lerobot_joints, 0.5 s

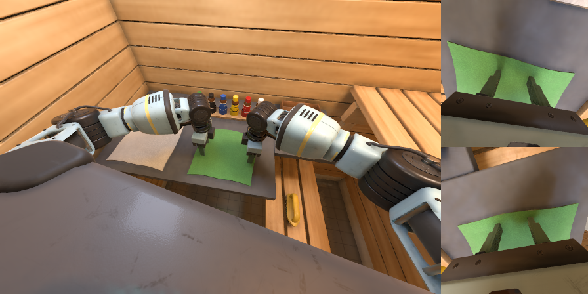R joints 99 5 -93 72 77 -82 -31, 517 21 823, 0 0 -100, -99 -17 0, 55. L joints 84 42 -74 100 68 -90 155, 489 214 822, 0 0 -100, 99 16 0, 55. Torso joints 433. Base. Head 20 54. Camera 168 25 1333, 55 20 -81, 34 -94 0
{"right_j1.pos": 98.9, "right_j2.pos": 4.8, "right_j3.pos": -92.7, "right_j4.pos": 72.0, "right_j5.pos": 77.0, "right_j6.pos": -81.9, "right_j7.pos": -31.4, "right_grip.pos": 50, "left_j1.pos": 83.9, "left_j2.pos": 41.6, "left_j3.pos": -73.5, "left_j4.pos": 100.4, "left_j5.pos": 67.8, "left_j6.pos": -89.9, "left_j7.pos": 154.9, "left_grip.pos": 50, "t1.pos": 433.3, "forward.pos": 0.0, "left.pos": 0.0, "turn_left.pos": 0.0, "pan.pos": 20.0, "tilt.pos": 54.5}

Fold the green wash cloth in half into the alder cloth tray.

{"right_j1.pos": 98.3, "right_j2.pos": 4.6, "right_j3.pos": -92.9, "right_j4.pos": 71.2, "right_j5.pos": 76.6, "right_j6.pos": -81.3, "right_j7.pos": -31.8, "right_grip.pos": 50, "left_j1.pos": 83.4, "left_j2.pos": 41.4, "left_j3.pos": -73.7, "left_j4.pos": 99.8, "left_j5.pos": 67.2, "left_j6.pos": -89.2, "left_j7.pos": 154.6, "left_grip.pos": 50, "t1.pos": 433.3, "forward.pos": 0.0, "left.pos": 0.0, "turn_left.pos": 0.0, "pan.pos": 20.0, "tilt.pos": 54.5}
